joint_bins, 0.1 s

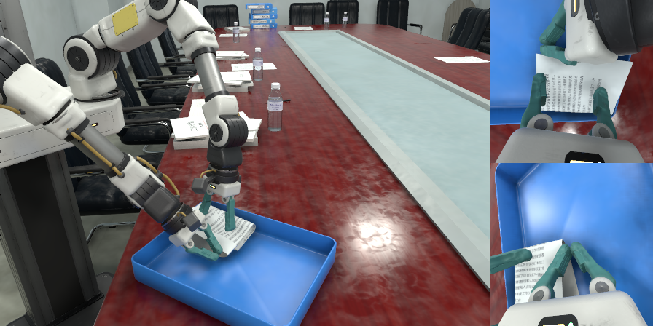R joints -13 74 26 83 -150 20 -28, 539 138 29, 57 38 -73, 22 -93 -31, 0. L joints 27 58 25 93 -15 36 -90, 494 189 70, -1 -22 -97, -100 1 1, 72. Torso joints 681. Camera 1015 -258 535, -62 65 -44, 72 69 -2

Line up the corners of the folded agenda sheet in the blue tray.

128 128 128 128 128 128 128 0 126 129 125 130 130 121 136 255 128
